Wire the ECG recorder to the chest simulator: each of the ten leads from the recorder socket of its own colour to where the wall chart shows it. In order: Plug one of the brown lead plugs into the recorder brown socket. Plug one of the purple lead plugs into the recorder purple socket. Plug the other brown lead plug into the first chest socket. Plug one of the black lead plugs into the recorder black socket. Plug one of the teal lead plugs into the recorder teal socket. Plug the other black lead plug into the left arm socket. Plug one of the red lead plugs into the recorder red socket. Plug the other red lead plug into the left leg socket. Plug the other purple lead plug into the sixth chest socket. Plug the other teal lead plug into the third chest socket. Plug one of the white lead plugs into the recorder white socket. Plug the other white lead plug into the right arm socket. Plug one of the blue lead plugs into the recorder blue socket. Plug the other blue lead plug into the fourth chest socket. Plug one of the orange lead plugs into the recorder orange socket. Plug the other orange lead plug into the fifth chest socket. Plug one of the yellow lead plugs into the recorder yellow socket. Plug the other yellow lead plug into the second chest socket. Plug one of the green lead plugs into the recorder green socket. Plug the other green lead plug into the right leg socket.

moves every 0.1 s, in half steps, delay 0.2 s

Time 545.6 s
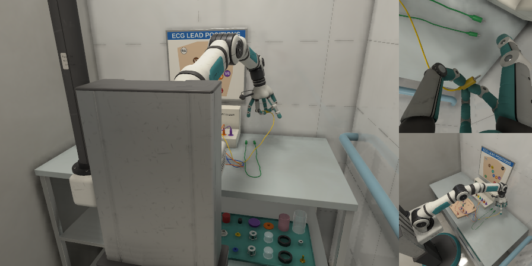C522 R575611585531595504561477576009t500487631i590471645m507510631r493511631l405469643e515526493

R443498567507448480500
R453504555506468487500
R465506541505484494500
R482504521
hold
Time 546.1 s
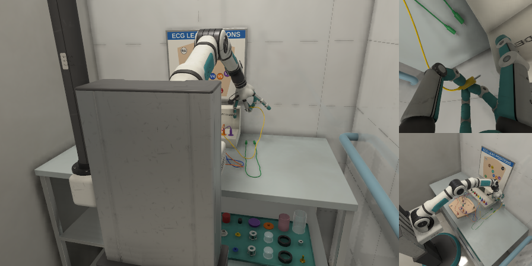C522 R561611602541588523523466591009t500487631i589471645m507510631r493511631l406469643e506524495

hold
hold
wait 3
R503498497
hold
hold
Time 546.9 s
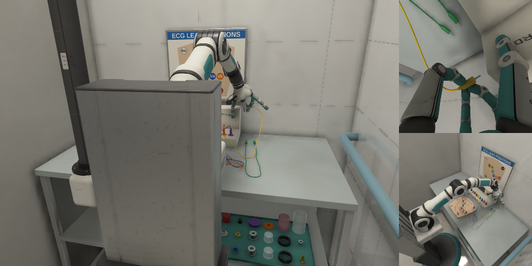C522 R561611603541588523522465591009t500487631i589471645m507510631r493511631l406469643e506524496

hold
Ri509497495m503504500l496499497
Ri511497494
Ri511497494m505507506l495499496
Rt500508494i508498494m503503504l494498496
Rt500507495i506498495m500498502l493498495
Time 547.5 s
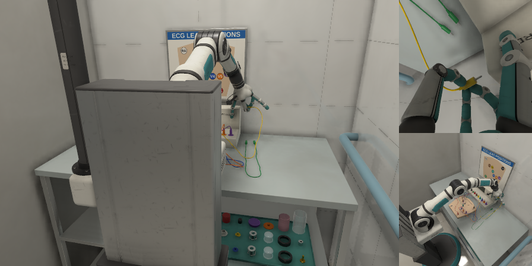C522 R561611603541588523522465591012t500489630i599468640m510514632r494512632l403468641e506524496

Ri505498496m499498502r504489492l493498494
Rt500506496i508497494l494498495
Ri508497494m498498501r504489491l493498494
hold
hold
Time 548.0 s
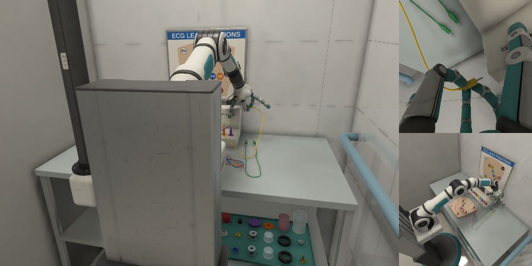C522 R561611603541588523522465591012t500490630i609464633m510515637r493512632l393465633e506524496

R491500495
R480502493
R480496493500498503500
R485490495501498508500
R491490495502496513500
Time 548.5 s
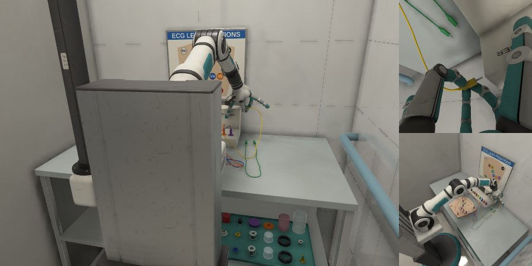C522 R558611603540588524522465591012t500490630i611463630m510514637r493512632l390464631e505522495

R491490495504494514500
R490488497504494514500
R488486495504496514500
R490488497502496513500i502500497m504501503l498499498
R489488498502496513500m505501504
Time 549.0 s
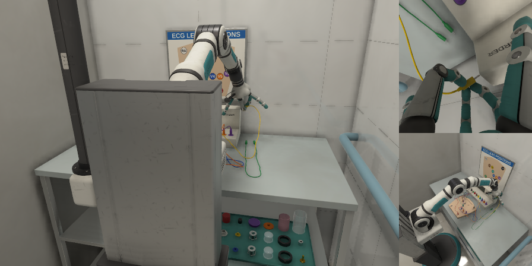C522 R555609602529592527523466591011t500489631i611463630m509515637r493511631l390464631e506519493

R487490500504494514500i501500499m507501503
R487492500504494514500i499500501m506501503
R490494499504496514500t500507494i499500501m502502502r504492494
R489494501504496514500m498502501
R486492501504494511500
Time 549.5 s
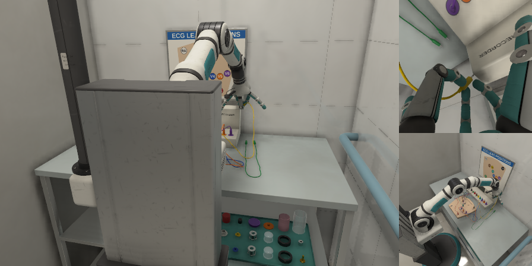C522 R552607602516594531523466591016t500489631i612463629m516516642r492511631l389464630e508518491

R484492500502496510500
R482496500502498507500
R482498500
R488492490
R494482471
